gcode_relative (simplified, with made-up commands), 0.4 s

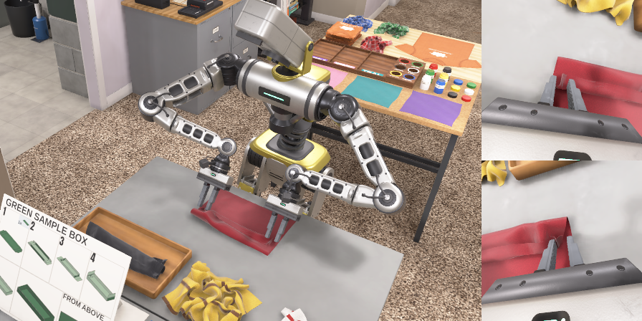R 354 -86 844, 62 4 -78, 7 -100 1, 22. L 336 173 844, 62 5 -78, 8 -100 0, 22. Base. Camera 1328 688 1952, -67 -44 -59, -58 81 5

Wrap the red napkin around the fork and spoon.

T1 G91 G1 X-3.4 Y-1.2 Z17.9 A-0.6 B5.6 C-0.1 S26.5
T2 G91 G1 X-2.4 Y1.6 Z17.4 A-0.4 B7.1 C0.0 S26.3
